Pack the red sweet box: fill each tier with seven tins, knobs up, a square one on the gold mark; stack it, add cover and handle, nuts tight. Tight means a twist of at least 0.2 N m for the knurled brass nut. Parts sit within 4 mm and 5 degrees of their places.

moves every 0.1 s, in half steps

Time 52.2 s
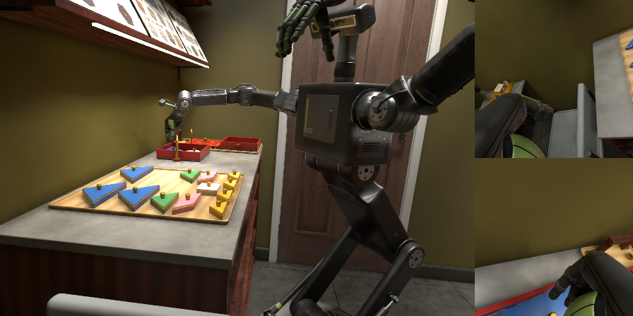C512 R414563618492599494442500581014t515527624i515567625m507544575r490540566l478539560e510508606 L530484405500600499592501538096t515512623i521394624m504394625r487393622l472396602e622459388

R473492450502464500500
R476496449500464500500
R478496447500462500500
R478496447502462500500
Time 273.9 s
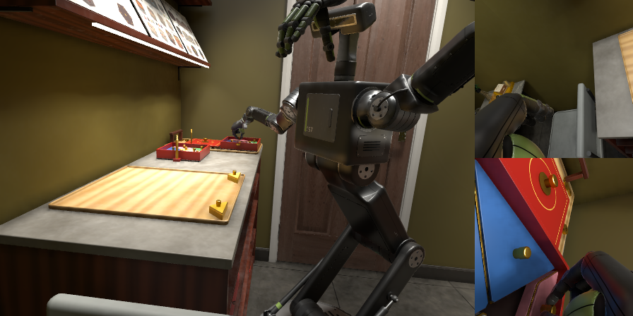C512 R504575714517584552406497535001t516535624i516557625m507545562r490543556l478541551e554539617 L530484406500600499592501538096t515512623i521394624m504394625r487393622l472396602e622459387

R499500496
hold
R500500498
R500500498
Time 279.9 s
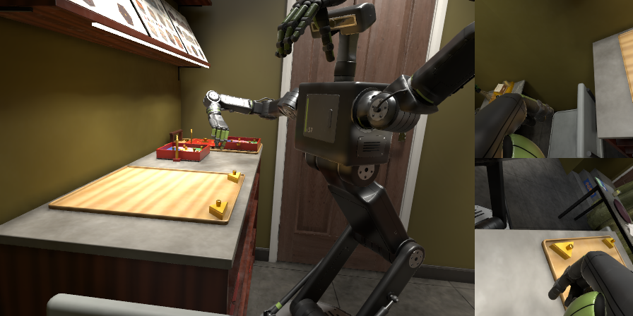C512 R482563569489599493555500417013t515527624i516567625m507544574r490540566l478540559e536523619 L530484405500600499592501538096t515512623i521394624m504394625r487393622l472396602e622459388

R519496425503464495500
R523498425503464495500
R523498425503464495500
R525500426503464495500
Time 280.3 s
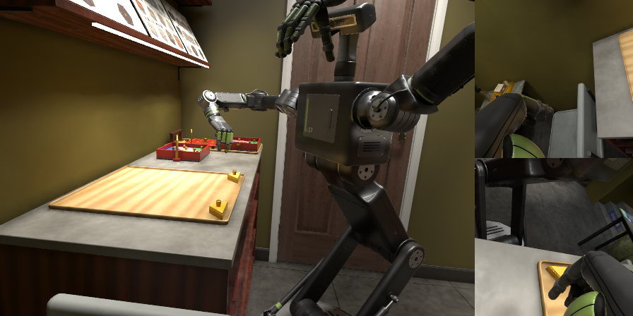C512 R486563553495600494576500434013t515527624i516567625m507544574r490540566l478540559e524513615 L530484405500600499592501538096t515512623i521394624m504394625r487393622l472396602e622459388

R527500426504464497500
R529498426506464497500
R529496424506464497500
R529498426504466497500
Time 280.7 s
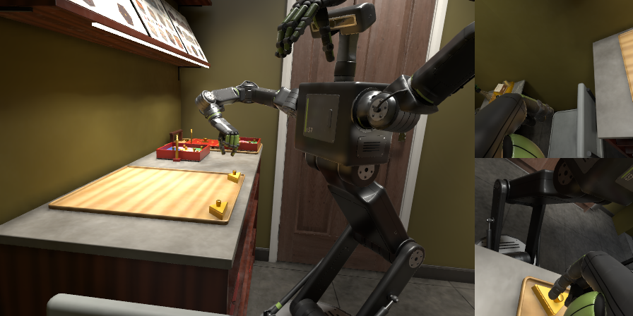C512 R492563537499600497590500457013t515527624i516567625m507544574r490540566l478540559e509504605 L530484405500600499592501538096t515512623i521394624m504394625r487393622l472396602e622459388

R528508434504468497500
R526516444504474499500
R519526460502482500500
R512530475500488500500
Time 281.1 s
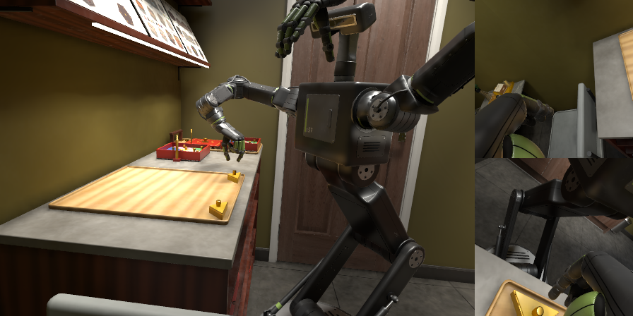C512 R497566525500600501597500476013t515527624i516567625m507544574r490540566l478540559e497499593 L530484405500600499592500538096t515512623i521394624m504394625r487393622l472396602e622459388

R506524489500494500500
R503514495500496500500
hold
R502500500
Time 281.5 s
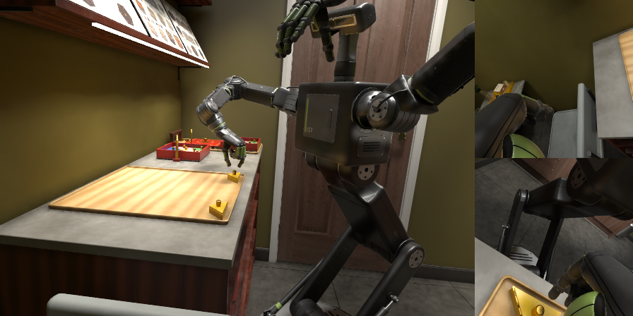C512 R498570523501600501598500480013t515527624i516567625m507544574r490540566l478540559e495500590 L530484405500600499592500538096t515512623i521394624m504394625r487393622l472396602e622459388

hold
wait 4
R503500504
hold
hold
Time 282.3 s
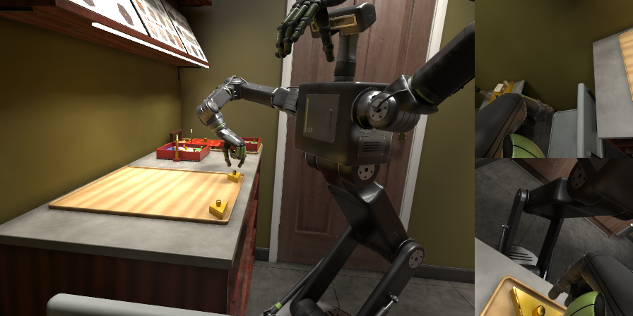C512 R498571524500600501598500480013t515527624i516567625m507544574r490540566l478540559e495500591 L530484405500600499592500538096t515512623i521394624m504394625r487393622l472396602e622459388

hold
R502504500
R502510500
R502518500
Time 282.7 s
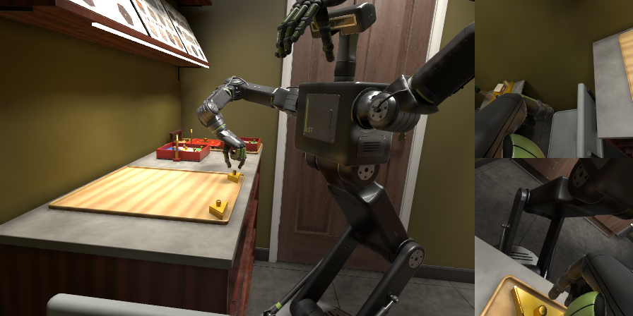C512 R499572524500600501598500480013t515527624i516567625m507544574r490540566l478540559e495501590 L530484405500600499592500538096t515512623i521394624m504394625r487393622l472396602e622459388

R504522499498500500500
R502520500
R502516500e498516502
R502510500
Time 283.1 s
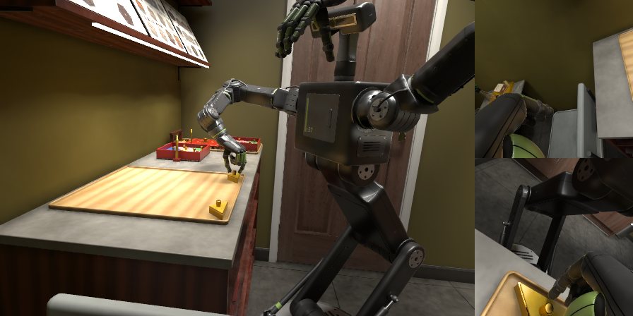C512 R499577523500600500598500480013t515527624i516567625m507544574r490540566l478540559e494503590 L530484405500600499592500538096t515512623i521394624m504394625r487393622l472396602e622459388

R500506502
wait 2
R502498500
hold
Rt500503500i500496500
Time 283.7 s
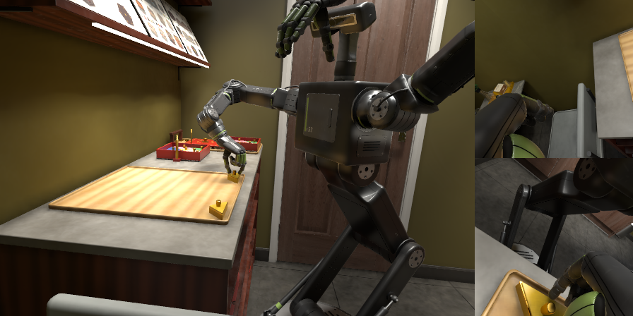C512 R499577523500600500598500480013t515527624i516566625m507544574r490540566l478540559e494504590 L530484405500600499592500538096t515512623i521394624m504394625r487393622l472396602e622459388

hold
Ri500496500
Rt500503500i500495500
hold
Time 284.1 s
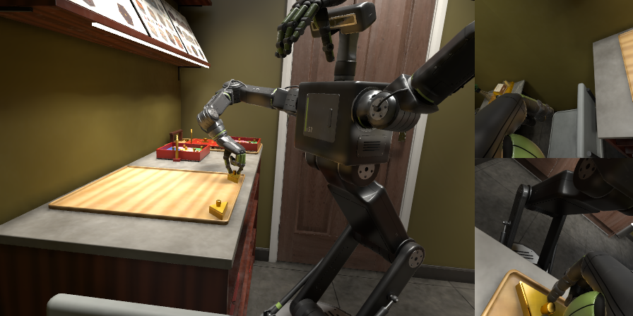C512 R499577523500600500598500480006t515531624i516561625m507544574r490540566l478540559e494504590 L530484405500600499592500538096t515512623i521394624m504394625r487393622l472396602e622459388

Rt499503500i500495500
Rt500503500i501495500
Ri500499500
Ri500496498
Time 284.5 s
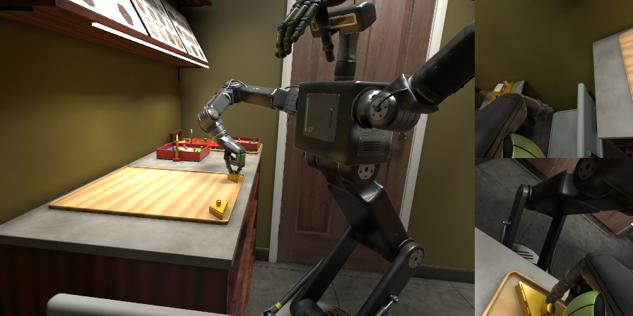C512 R499577523500600500598500480004t515532624i516559626m507544574r490540566l478540559e494504590 L530484405500600499592500538096t515512623i521394624m504394625r487393622l472396602e622459388

Rt500506498i501492497m500500498r500500498l501500498
Rt501510497i502488496m500500497r500500497
Ri502490497l501500497
Rt501511497i502490497m500500497r500500497
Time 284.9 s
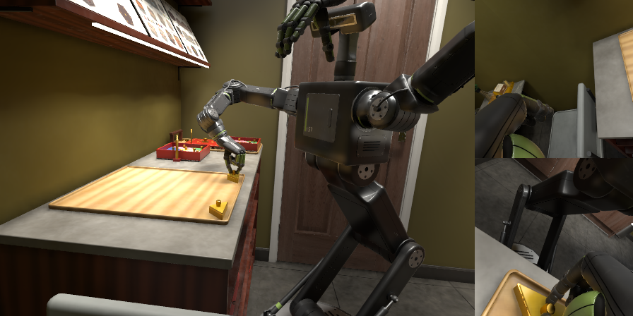C512 R499577523500600500598500480003t515533624i516557625m507544571r490540563l479540557e494504590 L530484405500600499592500538096t515512623i521394624m504394625r487393622l472396602e622459388

Rm500500497r500500497l500500498
Rm500500497l500500498
Rm500500497r500500497l500500498
hold
Rm500500497r500501497l500501498
hold
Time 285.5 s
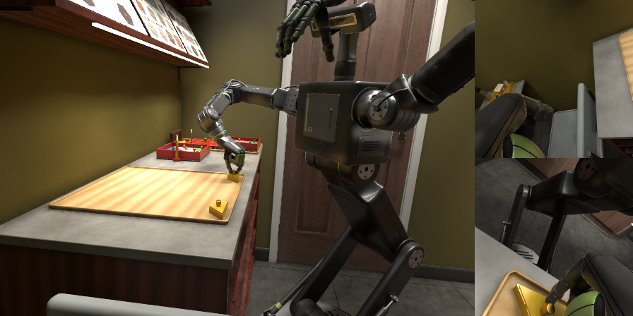C512 R499577523500600500598500480002t515533624i517557625m507544566r490541558l479540553e494504590 L530484405500600499592500538096t515512623i521394624m504394625r487393622l472396602e622459388

Rt502511497m500500497r500501498l500501498
hold
R502496500
R502486500m500501499r500501499l500501499
R500472502
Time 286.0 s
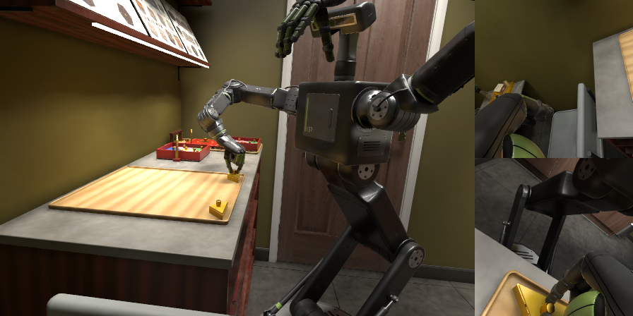C512 R499576523500600500598500480002t516533624i517557626m507544563r490541557l478541551e494504590 L530484405500600499592500538096t515512623i521394624m504394625r487393622l472396602e622459388

R501454504500502500500
R499442506500506500500r499501499
R493440520500516500500
R486444533500526500500
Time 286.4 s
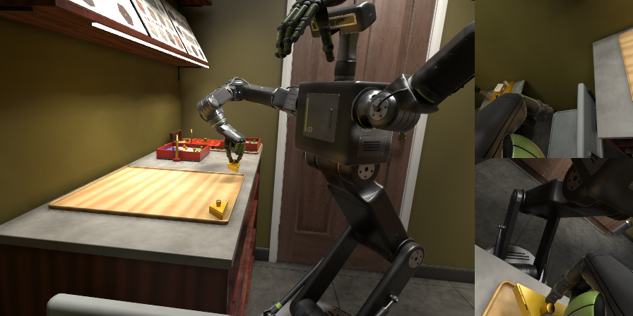C512 R498565525500600500597500474003t516533624i517557626m507545563r490542556l478542551e498502595 L530484405500600499592500538096t515512623i521394624m504394625r487393622l472396602e622459388

R482450544500532500500
R480456548500534500500
R482462546502534500500
R482466546502534500500
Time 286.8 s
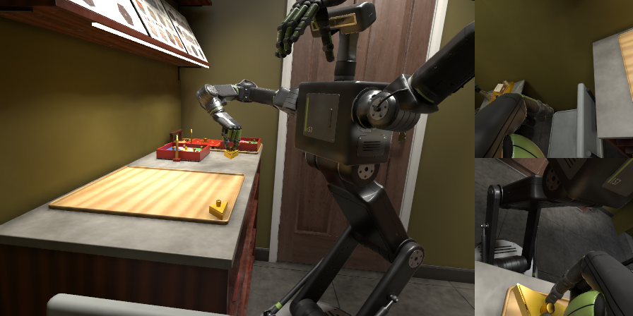C512 R494556535500600499587500451003t516534624i517557626m507545563r490543556l478542551e509504605 L530484405500600499592501538096t515512623i521394624m504394625r487393622l472396602e622459387

R482474544500534500500
R484482546500534500500
R484490546502534500500
R484496544502534500500
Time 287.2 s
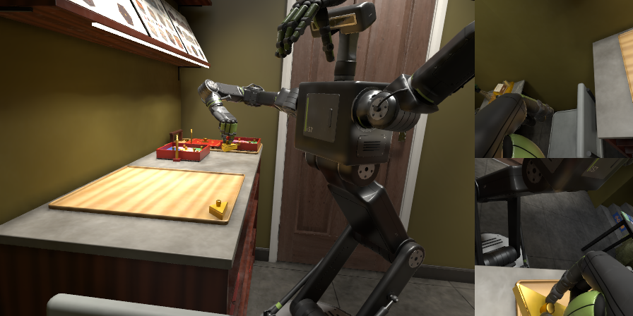C512 R490552545500600499572500430003t516534624i517557626m507545563r490543556l478542551e519509612 L530484405500600499592501538096t515512623i521394624m504394625r487393622l472396602e622459387

R484500544500534500500
R486498545500534500500
R488496545500534500500
R488498545500534502500e541532513
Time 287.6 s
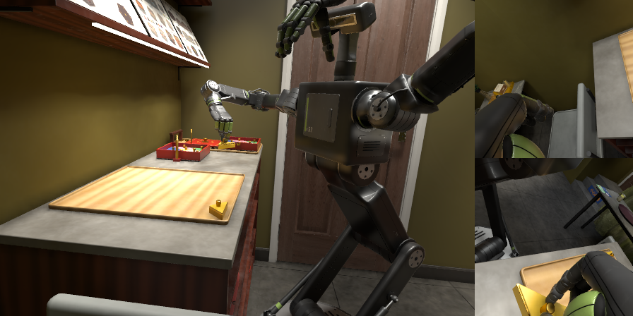C512 R487552554500600499554499416003t516534624i517557626m507545563r490543556l478542551e529515617 L530484405500600499592501538096t515512623i521394624m504394625r487393622l472396602e622459387

R488498545502534502500e539534511
R488498543502534500500
R488498543500534500500
R488500545500534500500
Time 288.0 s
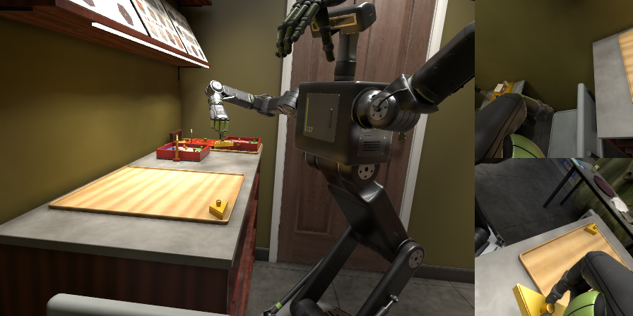C512 R485552563500600499531500405003t516534624i517557626m507545563r490543556l478542551e537521619 L530484405500600499592501538096t515512623i521394624m504394625r487393622l472396602e622459388

R490498545500534500500
R492498544500534500500
R492498544500536500500
R492498542502536500500t503510497
